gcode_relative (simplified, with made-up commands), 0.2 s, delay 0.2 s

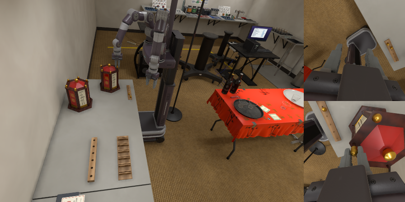R 397 5 275, -1 0 -100, 100 -9 -1, 17. L 147 425 341, 0 0 -100, 70 -71 0, 56. Base. Camera 435 1521 1105, -22 -74 -63, -98 18 13

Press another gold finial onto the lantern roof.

T1 G91 G1 X-0.7 Y-1.9 Z-7.6 A0.0 B0.0 C0.0 S0.0
